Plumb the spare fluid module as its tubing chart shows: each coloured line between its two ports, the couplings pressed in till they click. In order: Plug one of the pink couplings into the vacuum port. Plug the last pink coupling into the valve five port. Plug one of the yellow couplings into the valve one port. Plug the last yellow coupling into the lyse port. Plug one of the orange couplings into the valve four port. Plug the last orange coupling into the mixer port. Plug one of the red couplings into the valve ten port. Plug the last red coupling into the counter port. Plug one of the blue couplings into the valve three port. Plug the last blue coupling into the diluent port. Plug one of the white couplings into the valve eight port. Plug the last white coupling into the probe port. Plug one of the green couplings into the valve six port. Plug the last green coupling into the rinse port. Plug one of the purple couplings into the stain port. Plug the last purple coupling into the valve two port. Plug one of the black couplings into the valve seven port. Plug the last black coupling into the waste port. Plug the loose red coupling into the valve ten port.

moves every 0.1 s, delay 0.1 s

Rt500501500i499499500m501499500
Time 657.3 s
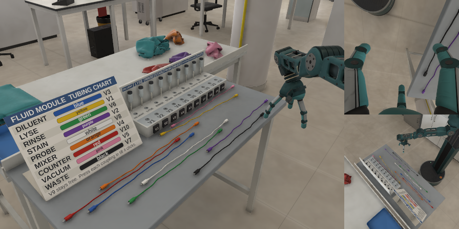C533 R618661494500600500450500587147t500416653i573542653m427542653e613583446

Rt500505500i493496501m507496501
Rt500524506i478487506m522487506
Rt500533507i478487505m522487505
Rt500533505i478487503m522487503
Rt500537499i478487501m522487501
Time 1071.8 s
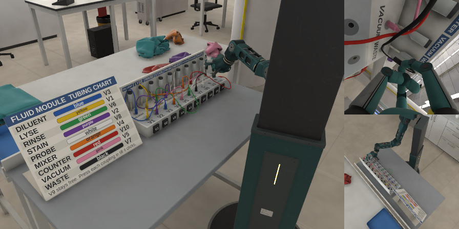C533 R551655613446538575480408533011t500526602i507504649m493504649e608622517

R500500497 B505500501
R500499497
hold
R501500499500501500500
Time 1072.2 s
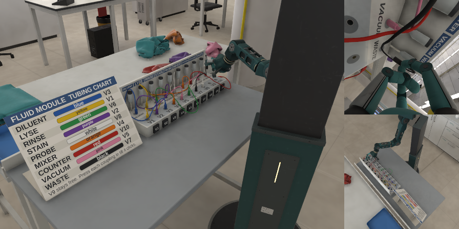C533 R552655614446538575480408533011t500526603i507504649m493504649e609622517

R501500500
hold
hold
hold
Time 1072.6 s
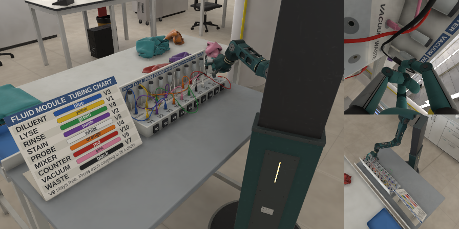C533 R552655613447538575480408533011t500526602i507504649m493504649e609623517

hold
Re500505500
R500499499e500509501
Re499512501
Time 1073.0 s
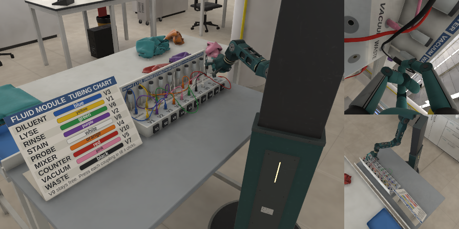C533 R552655613447538575480408533011t500526602i507504649m493504649e609623517

Re499513502
Re498516503
Re498518504
Re498519505
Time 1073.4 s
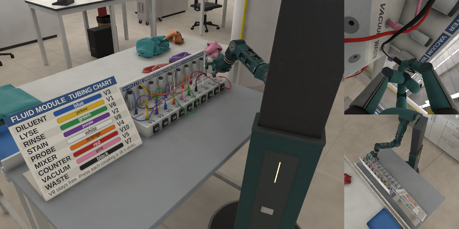C533 R552655613447539575480408533011t500526603i507504649m493504649e609629518

Re497519505
R500499501e497519506
Re497519506
Re497519507
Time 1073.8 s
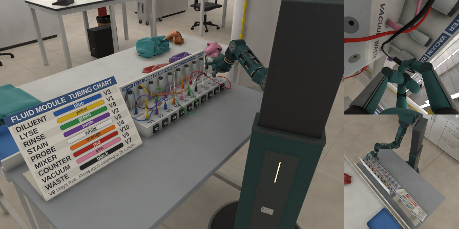C533 R552654613447538575480408533011t500526602i507504649m493504649e608637520

R500500500e496518507
Re496516507
Re497514506
Re497512506
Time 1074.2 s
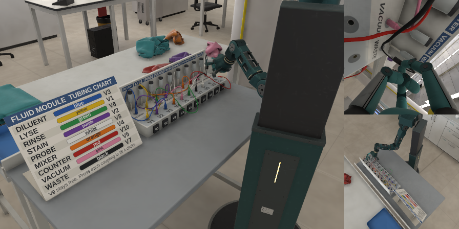C533 R552655613447539575480408533011t500526603i507504649m493504649e607645523

Re497510505
R500501500
Re499504502
hold
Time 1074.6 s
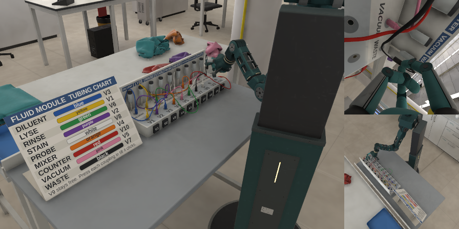C533 R552654613447538575480408533011t500526602i507504649m493504649e606649525

hold
hold
hold
hold
R501501502500492500500
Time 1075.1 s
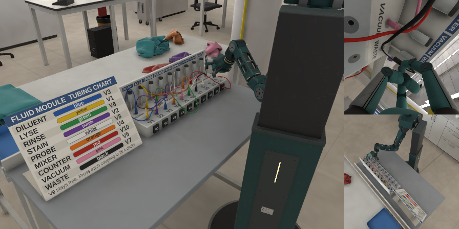C533 R552655613447538575480408533011t500526602i507504649m493504649e605649525

R502502504500484500500
R503501505500481500500
R503500504500481500500
R503500503500481500500
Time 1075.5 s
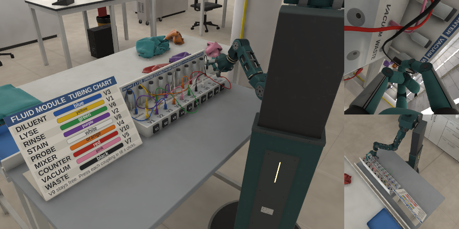C533 R552655614434539565474408529011t500526603i507504649m493504649e607648528

R502500503500480500500
R502500503500480500500
R502500503500481500500
R502500504500481500500
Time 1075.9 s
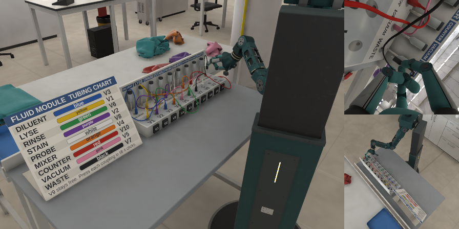C533 R553655615418538543467408520011t500526602i507504649m493504649e610645536

R501500504500481500500
R501500504500481499500
R501500503500481499500
R501503503500481500500
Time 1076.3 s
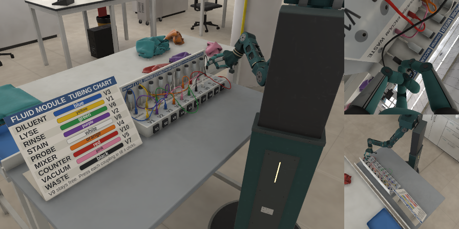C533 R553655616410538519463408510011t500526602i507504649m493504649e611639546

R500507503500481500500
R500510504500481500500
R500510504500482500500
R500510503500489499500
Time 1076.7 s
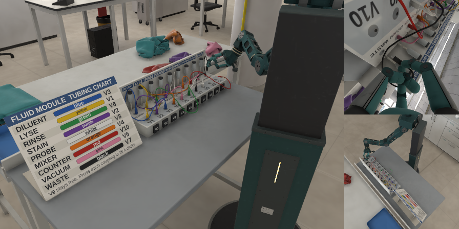C533 R553658616408538492462408499011t500526603i507504649m493504649e610630556

R500509502
R500506500
hold
hold
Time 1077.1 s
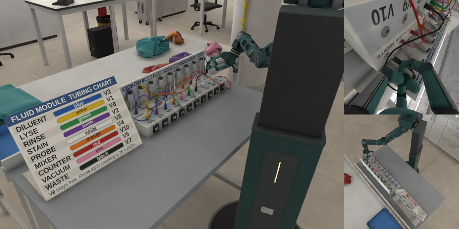C533 R553661617409538483462408496011t500526602i507504649m493504649e610625561

hold
hold
hold
R500500500
R499500500
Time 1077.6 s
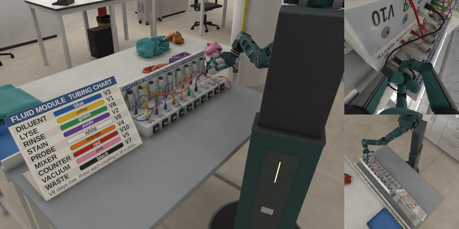C533 R553661617409539484461408496011t500526603i507504649m493504649e610625561

hold
hold
hold
R515489500500500503500
R531481500500500506500
